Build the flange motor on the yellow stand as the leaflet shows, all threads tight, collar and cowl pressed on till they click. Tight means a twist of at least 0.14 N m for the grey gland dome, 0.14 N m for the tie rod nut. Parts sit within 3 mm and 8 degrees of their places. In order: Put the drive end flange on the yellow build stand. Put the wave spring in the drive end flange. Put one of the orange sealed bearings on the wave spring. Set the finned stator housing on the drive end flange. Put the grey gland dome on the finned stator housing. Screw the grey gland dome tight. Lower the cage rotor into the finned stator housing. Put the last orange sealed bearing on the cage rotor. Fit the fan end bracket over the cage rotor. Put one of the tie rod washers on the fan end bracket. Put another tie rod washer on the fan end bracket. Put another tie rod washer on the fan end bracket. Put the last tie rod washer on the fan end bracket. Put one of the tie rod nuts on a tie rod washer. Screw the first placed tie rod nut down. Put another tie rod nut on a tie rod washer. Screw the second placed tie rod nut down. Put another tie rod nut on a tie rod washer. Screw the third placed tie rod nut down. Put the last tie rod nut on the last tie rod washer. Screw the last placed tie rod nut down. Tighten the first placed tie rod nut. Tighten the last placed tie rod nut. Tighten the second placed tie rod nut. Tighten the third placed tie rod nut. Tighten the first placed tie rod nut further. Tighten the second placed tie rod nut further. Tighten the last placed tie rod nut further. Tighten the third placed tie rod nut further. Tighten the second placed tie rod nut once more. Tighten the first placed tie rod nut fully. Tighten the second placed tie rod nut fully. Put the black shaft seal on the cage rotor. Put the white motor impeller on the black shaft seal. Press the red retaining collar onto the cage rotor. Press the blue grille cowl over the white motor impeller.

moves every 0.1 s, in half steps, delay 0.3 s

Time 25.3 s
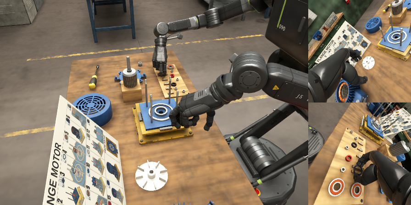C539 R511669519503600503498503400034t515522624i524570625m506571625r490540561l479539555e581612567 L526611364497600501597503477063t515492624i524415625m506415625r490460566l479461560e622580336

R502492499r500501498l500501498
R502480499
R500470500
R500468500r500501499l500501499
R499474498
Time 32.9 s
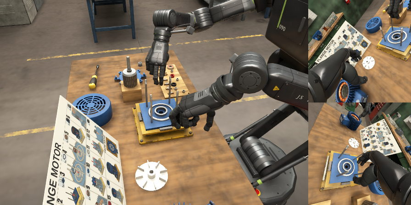C539 R505627446503600502466503406047t515516624i524578625m506578625r490540566l479539559e557601529 L525611364497600501597503477063t515492624i524415625m506415625r490460566l479461560e622580336

R510546626502564499500t500499500
R508546627502564499500
R502548632500566500500i500501500m500501500
R503548637500566500500t500499500
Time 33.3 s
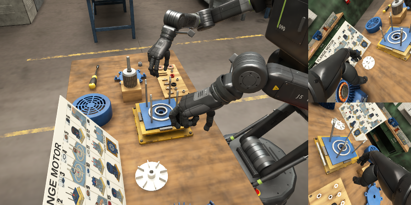C539 R506636469504600500432502427048t515515624i524578625m507579625r490540566l479539559e565607547 L525611364497600501597503477063t515492624i524415625m506415625r490460566l479461560e622580336

R505546638500564500500
R504548639502566499500
R501548633502564499500t500499500i500501500e549496548
R499546627502562499500e541494539
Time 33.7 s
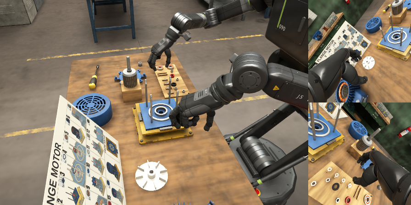C539 R506646496503600498406502465050t515515624i524579625m507580625r490540566l479539559e577611563 L525611364497600501597503477063t515492624i524415625m506415625r490460566l479461560e622580336

R501542615500558500500e536498530
R503532586500544500500e524502518
R503520558502530499500e516500512
R503508533503516501500
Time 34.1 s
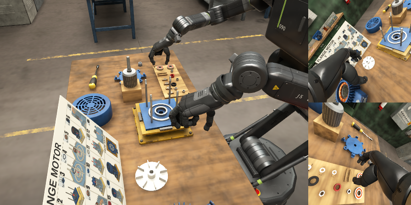C539 R506655524503600497400503509051t515514624i524580625m507580625r490540566l479539559e588611574 L525611364497600501597503477063t515492624i524415625m506415625r490460566l479461560e622580336

hold
R502498499500500500500
hold
hold
